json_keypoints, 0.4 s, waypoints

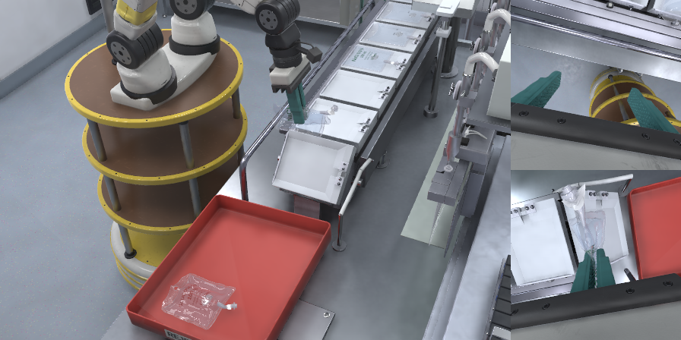R 642 -273 265, 19 0 -98, 0 -100 0, 6. L 448 342 308, 0 0 -100, 0 -100 0, 110. Camera 1103 -1305 1071, -38 66 -65, 89 46 -6
{"right": {"points": [619.3, -273.4, 383.1, 642.2, -260.2, 265.3, 642.2, -286.3, 265.3]}, "left": {"points": [447.9, 342.5, 428.0, 447.6, 277.4, 308.0, 447.7, 407.4, 307.9]}}

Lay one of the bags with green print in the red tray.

{"right": {"points": [615.7, -371.2, 359.7, 639.4, -358.8, 242.1, 639.4, -383.8, 242.1]}, "left": {"points": [447.9, 342.3, 428.0, 447.7, 277.3, 308.0, 447.8, 407.3, 308.0]}}
